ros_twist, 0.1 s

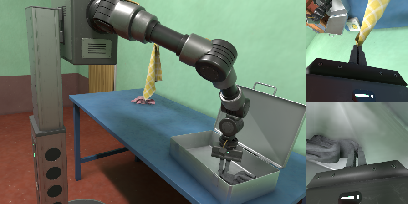R 444 -533 19, 1 -1 -100, -64 77 -1, 8. L 474 100 506, 46 -61 -65, 64 73 -24, 2. Base. Camera -268 -1038 541, 54 79 -29, 84 -54 8

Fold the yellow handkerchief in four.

right_twist: {linear: {x: 0.008, y: 0.003, z: 0.007}, angular: {x: 0.06, y: 0.03, z: 0.00}}
right_gripper: {position: 0.005}
left_twist: {linear: {x: 0.000, y: 0.000, z: 0.000}, angular: {x: 0.00, y: 0.00, z: 0.00}}
left_gripper: {position: 0.005}
cmd_vel: {linear: {x: 0.000, y: 0.000}, angular: {z: 0.00}}
